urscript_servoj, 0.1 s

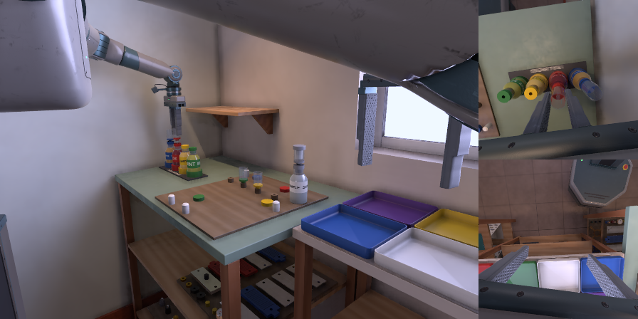R joints 54 51 -47 114 -105 111 -128, 541 -324 252, 0 0 -100, 0 100 0, 128. L joints 95 83 -114 72 97 -71 0, 464 764 183, 0 0 -100, -22 98 0, 32. Torso joints 838. Base. Camera 133 -619 374, 41 88 -23, 90 -43 -3
servoj([0.9423, 0.8868, -0.8169, 1.9926, -1.8399, 1.9313, -2.2333]) # right
rq_move(0) # right
servoj([1.6564, 1.4480, -1.9967, 1.2540, 1.6876, -1.2452, 0.0035]) # left
rq_move(191) # left
set_torso([0.838])
set_base([0.000, 0.000, 0.0000])

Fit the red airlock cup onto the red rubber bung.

servoj([1.6520, 1.4434, -1.9980, 1.2484, 1.6921, -1.2420, 0.0010]) # left
rq_move(201) # left
set_base([0.000, 0.000, -0.0003])
